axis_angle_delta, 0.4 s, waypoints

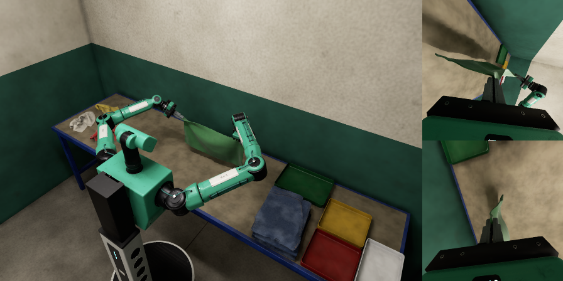R 701 -239 316, 26 0 -97, -97 0 -26, 3. L 705 245 311, 23 -85 -47, 12 -45 88, 3. Base. Camera -572 -878 1470, 64 44 -63, 56 -83 0

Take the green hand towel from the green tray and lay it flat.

right position: 1.1 -0.2 -0.9; gripper: 0.5
left position: 0.5 0.0 -0.8; rotation: -0.01 -0.15 0.99 3.0; gripper: 0.2
